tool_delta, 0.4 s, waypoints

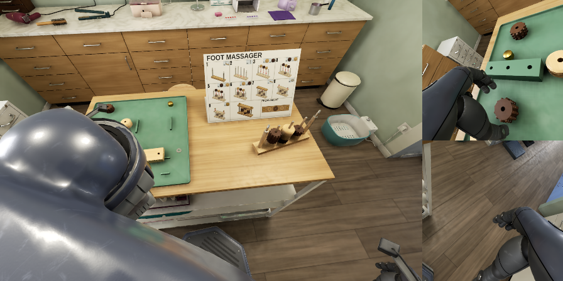R 410 558 -49, -19 98 -8, 91 21 35, 96, tips 15 -12 123, 21 106 124, 4 106 125, -13 107 122, -28 104 102. L -483 572 406, 1 100 0, 72 -1 -69, 66, tips 15 -6 124, 24 -87 125, 6 -87 125, -10 -40 66, -22 -39 60. Base. Head 33 56. Camera 1497, 0 83 56, 100 0 0

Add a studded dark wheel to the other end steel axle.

R500500500500500500500 L501502501500500500501t500500500i500501500m500501500r500500499l500500500 B500500499 E500500
